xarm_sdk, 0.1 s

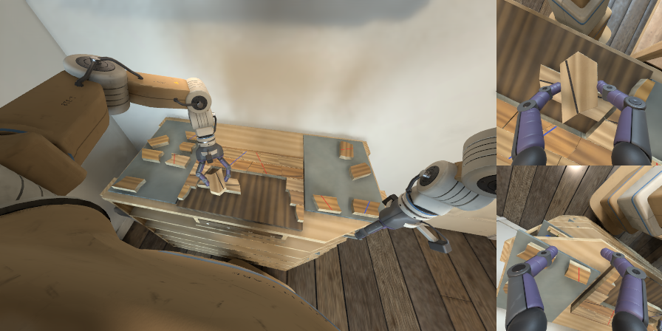R 372 -213 129, 0 0 -100, -71 71 0, 68, tips 0 -43 146, 0 42 146. L 347 293 83, -30 -27 -91, -67 74 0, 51, tips 0 34 146, 0 -34 146. Base. Camera 86 34 603, 57 27 -78, 43 -90 0
right.set_servo_cartesian([371.9, -212.6, 128.8, -179.9, -0.1, -135.0])
right.set_gripper_position(460)
right.move_thumb(0.0, -42.6, 145.7)
right.move_index(0.0, 42.3, 146.4)
left.set_servo_cartesian([347.1, 293.1, 82.5, 179.9, -24.1, -137.7])
left.set_gripper_position(343)
left.move_thumb(0.0, 33.9, 145.7)
left.move_index(0.0, -33.6, 146.3)
base.move(0.0, 0.0, 0.0)

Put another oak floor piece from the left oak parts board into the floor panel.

right.set_servo_cartesian([371.9, -212.6, 128.7, -179.9, -0.1, -135.0])
right.set_gripper_position(462)
right.move_thumb(0.0, -43.1, 145.7)
right.move_index(0.0, 42.7, 146.4)
left.set_servo_cartesian([367.1, 256.9, 85.9, 179.9, -24.2, -117.2])
left.set_gripper_position(243)
left.move_thumb(0.0, 15.7, 141.5)
left.move_index(0.0, -6.4, 139.1)
base.move(0.1, 0.0, 0.0)
